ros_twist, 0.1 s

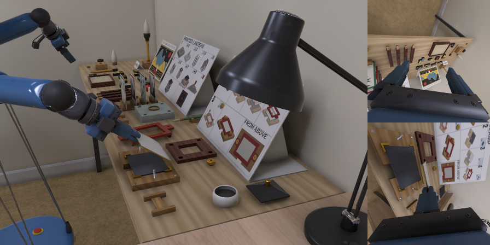R 512 -431 142, 79 10 -61, 61 7 79, 2. L 314 363 237, 35 59 -73, -23 81 54, 94. Base. Camera 443 -1344 541, 21 90 -37, 97 -23 -3

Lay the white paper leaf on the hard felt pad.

right_twist: {linear: {x: 0.003, y: 0.162, z: -0.072}, angular: {x: 0.02, y: -0.01, z: -0.05}}
right_gripper: {position: 0.005}
left_twist: {linear: {x: 0.000, y: 0.000, z: 0.000}, angular: {x: 0.00, y: 0.00, z: 0.00}}
left_gripper: {position: 0.094}
cmd_vel: {linear: {x: 0.000, y: 0.000}, angular: {z: 0.00}}
